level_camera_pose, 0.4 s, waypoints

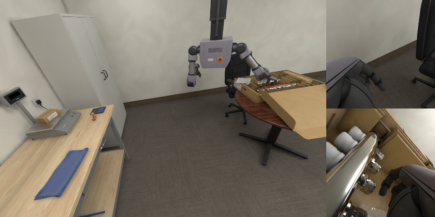R 1221 866 1540, 5 98 -18, 100 -6 -3, 26, tips 15 19 109, 23 75 110, 5 43 74, -11 40 66, -27 38 59. L 433 763 1879, 48 86 -16, -22 -6 -97, 25, tips 15 -19 124, 23 -74 126, 5 -44 74, -11 -40 66, -27 -38 59. Base. Camera 900, -7 55 83, 99 13 0
R805716635505598482600494497026t500500500i500500500m500500500r500500500l500500500 L608691720548586484478494403025t500500500i500500500m500500500r500500500l500500500 B500500500

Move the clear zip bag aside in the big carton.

R804719635505598482600494497024t501501499i500499499
